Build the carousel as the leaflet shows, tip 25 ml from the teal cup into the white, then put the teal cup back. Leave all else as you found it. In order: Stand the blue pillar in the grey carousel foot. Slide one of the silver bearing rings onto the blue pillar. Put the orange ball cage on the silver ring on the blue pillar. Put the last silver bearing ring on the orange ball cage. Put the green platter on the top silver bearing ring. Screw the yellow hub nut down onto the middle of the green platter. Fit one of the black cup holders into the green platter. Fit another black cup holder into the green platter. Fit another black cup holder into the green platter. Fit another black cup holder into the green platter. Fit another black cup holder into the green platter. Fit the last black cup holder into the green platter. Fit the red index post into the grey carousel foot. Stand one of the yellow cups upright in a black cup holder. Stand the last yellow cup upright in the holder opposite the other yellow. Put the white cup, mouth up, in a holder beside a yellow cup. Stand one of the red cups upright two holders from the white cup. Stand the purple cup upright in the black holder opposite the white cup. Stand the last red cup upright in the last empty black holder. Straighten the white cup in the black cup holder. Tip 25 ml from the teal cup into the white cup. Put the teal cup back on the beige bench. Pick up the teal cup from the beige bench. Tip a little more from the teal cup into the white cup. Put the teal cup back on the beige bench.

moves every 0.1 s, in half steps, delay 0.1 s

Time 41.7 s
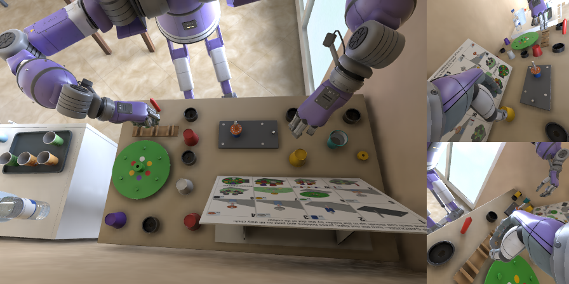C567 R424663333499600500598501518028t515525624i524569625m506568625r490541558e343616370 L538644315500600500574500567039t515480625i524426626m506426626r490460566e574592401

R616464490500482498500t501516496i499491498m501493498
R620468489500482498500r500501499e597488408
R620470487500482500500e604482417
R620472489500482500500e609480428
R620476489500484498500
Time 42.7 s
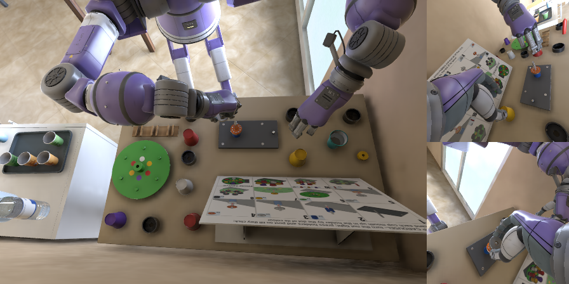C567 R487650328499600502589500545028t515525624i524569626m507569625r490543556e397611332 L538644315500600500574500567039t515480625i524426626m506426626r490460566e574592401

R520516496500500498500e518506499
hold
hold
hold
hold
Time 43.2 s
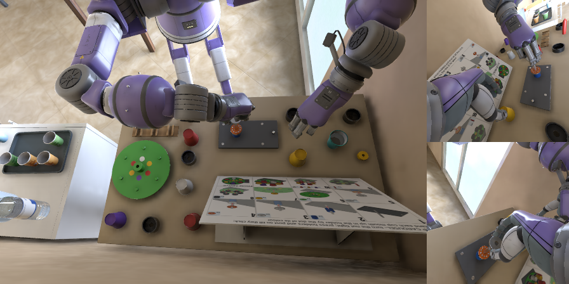C567 R494653327499600501589500546028t515525624i524569626m507569625r490543556e404612331 L538644315500600500574500567039t515480625i524426626m506426626r490460566e574592401

R500514498498500500500
R499528496t502516496
R500532498
R500526500
R500524500
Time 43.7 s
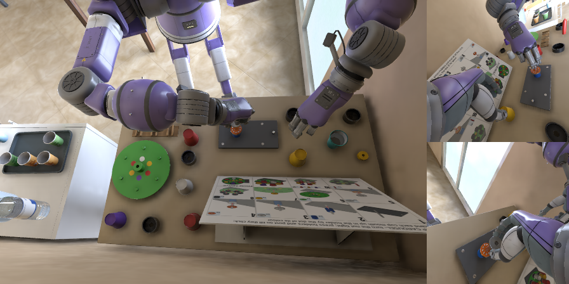C567 R494658327499600500589501546028t515525624i524569626m507569625r490543556e403615331 L538644315500600500574500567039t515480625i524426626m506426626r490460566e574592401

R500522500
R500514500
hold
hold
R500500500
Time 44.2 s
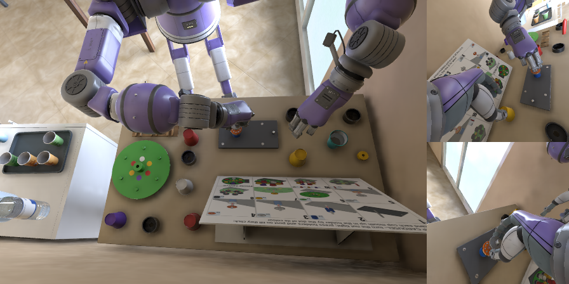C567 R494662327499600500589501546028t515525624i524569625m507568625r490543556e403617331 L538644315500600500574500567039t515480625i524426626m506426626r490460566e574592401

R500502500
R500518500
R500536500
R500538500
R500528498e500508500
R500514500
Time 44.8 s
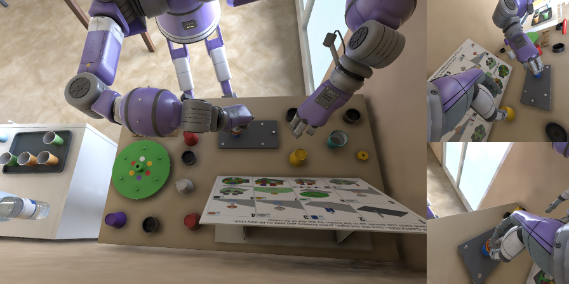C567 R494667327499600500589501546028t515525624i524569625m507568625r490543556e403621332 L538644315500600500574500567039t515480625i524426626m506426626r490460566e574592401

R500504500
hold
hold
Rt501508498i499495499m500496499 L505500513500486500500t500499500i500501500m500501500
Rt500499500i500499500m500499500 L513504524502472502500
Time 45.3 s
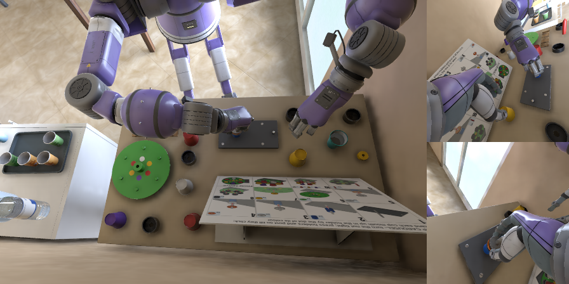C567 R494669327499600500589501546028t516525624i524569626m507568625r490543556e403621332 L538644316500600500572500570039t515480625i524426626m506426626r490460566e574591403

R500500500500502500500i500501500m500501500 L526516528503458504500
Rt500499500i500502500m500502500 L537530523503446504500
R500500500500502500500t500499500i500502500m500503500 L541532515501442504500
R500496500500502500500t500498500i500503500m500503500 L540528509501442504500
R500476500500500500500t500492500i500508500m500508500r500499504 L535522502503446504500
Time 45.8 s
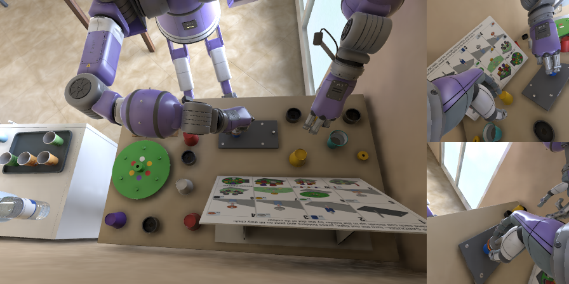C567 R494669327499600500590501545034t516523624i525572626m507571625r490543556e403621332 L546649321497600501538500593038t515480625i523427626m506427626r490460566e578592413

R500452500500496500500t500489500i499510500m500510500r500497506 L532518498503446504500
R500430500r500498508 L530516496500446502500
R494420499e498456500 L528516495498446502500
R465428488500506500500r500500504 L526514495499446504500e497494494
R430446477500514500500 L525512493501446504500
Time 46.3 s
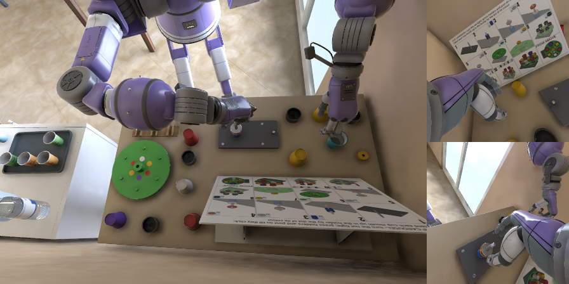C567 R492654326499600500589501546055t516512624i524582626m507582625r490540564e403614331 L555654320494600499489500599038t515480625i523427626m506427626r490460566e577589415

R404468467500520500500t499500500 L525514493500444502500
R393486463500524500500e401494527 L525512493498440502500
R391498464502528500500e399496536 L525512493496440503500
R391502462502534500500 L527512491496440503500
R389508460500540500500 L527514491496438503500
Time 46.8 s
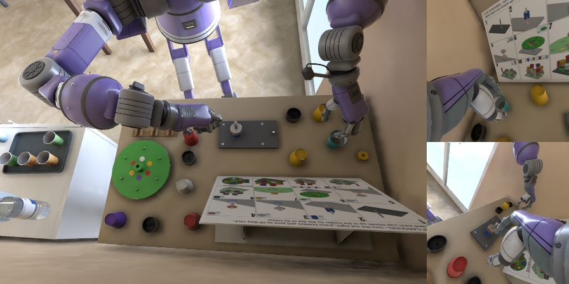C567 R466648317500600500597500525055t515512624i524582626m507582625r490540566e380610337 L562657319492599494440500580038t515480625i523427626m506427626r490460566e575587410

R389510462500542500500 L526512489498438502500
R389512464500540500500 L528512489498440502500
R391516464500540502500e431504556 L530514488496440503500
R393520461500536502500e439502556 L530514486496440501500
R395522463498530500500e447506555 L532514486496440501500
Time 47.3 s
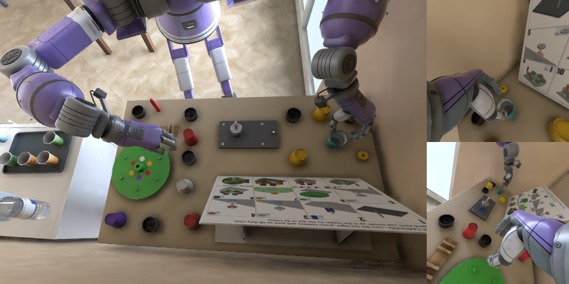C567 R437651307500600500599500488055t515512624i524582626m507582625r490540566e357613352 L569661315494599487406499535038t515480625i523427626m506427626r490460566e570585399

R398530464498524500500 L537514481496440499500
R411536470500518500500 L541516478496442499500e480530447
R437536477500512500500 L546516473496442499500e484546446
R463534487500508502500 L550518472496446499500e484554448
R485522495 L544516475498456498500e484552456
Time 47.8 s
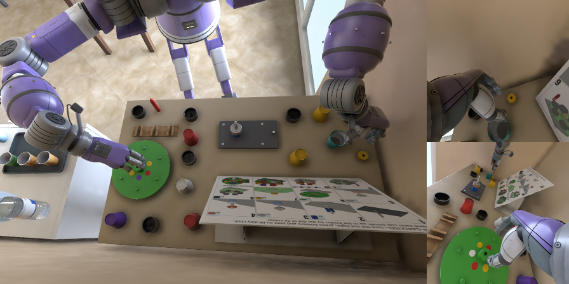C567 R415659300501600500595499470055t515512624i524582626m507582625r490540566e347615363 L581665309503598483402500481038t515480625i523427626m506427626r490460566e564590385

R496510499 L533514481498470498500e486540468
L517506491498486498500e493520485
hold
hold
L500500500500500500500
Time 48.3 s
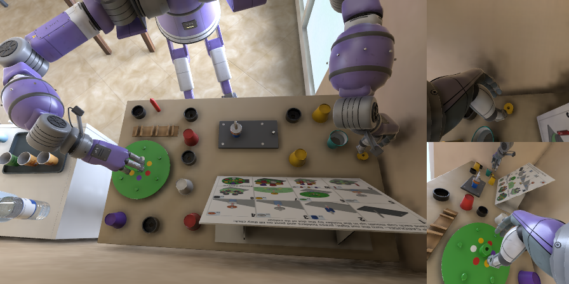C567 R413662299500600500595500469055t515512624i524582626m507582625r490540566e347616364 L586667306507598482407500463038t515480625i523427626m506427626r490460566e561599378

hold
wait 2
R500522500t500505500i500495500m500495500
R500544502500502498500
R500552502t500505500i500495500m500495500
R500550500t500504500i500494500m500495500
